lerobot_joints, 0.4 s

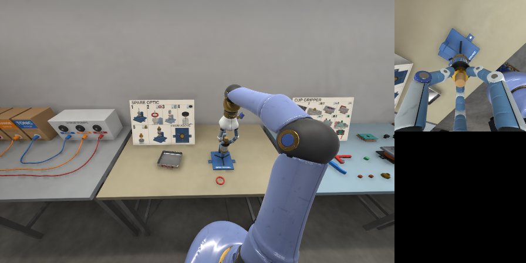R joints 33 25 45 84 -17 79 -172, 529 -13 1027, 0 0 -100, -100 -7 0, 25, tips 0 -21 146, 18 11 146, -18 10 146. Torso joints 455. Base. Camera 26 148 1491, 78 -2 -63, -3 -100 0
{"j1.pos": 33.5, "j2.pos": 24.7, "j3.pos": 44.6, "j4.pos": 84.1, "j5.pos": -17.5, "j6.pos": 78.6, "j7.pos": -172.2, "grip.pos": 18, "thumb_x.pos": 0.0, "thumb_y.pos": -20.7, "thumb_z.pos": 145.8, "index_x.pos": 17.6, "index_y.pos": 10.7, "index_z.pos": 145.9, "middle_x.pos": -17.6, "middle_y.pos": 10.3, "middle_z.pos": 146.4, "t1.pos": 454.6, "forward.pos": 0.0, "left.pos": 0.0, "turn_left.pos": 0.0}

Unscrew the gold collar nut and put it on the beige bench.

{"j1.pos": 33.3, "j2.pos": 24.6, "j3.pos": 44.3, "j4.pos": 84.1, "j5.pos": -17.3, "j6.pos": 78.5, "j7.pos": -170.9, "grip.pos": 20, "thumb_x.pos": 0.0, "thumb_y.pos": -22.8, "thumb_z.pos": 145.9, "index_x.pos": 19.2, "index_y.pos": 11.8, "index_z.pos": 146.3, "middle_x.pos": -19.1, "middle_y.pos": 11.2, "middle_z.pos": 146.9, "t1.pos": 454.7, "forward.pos": 0.0, "left.pos": 0.0, "turn_left.pos": 0.0}
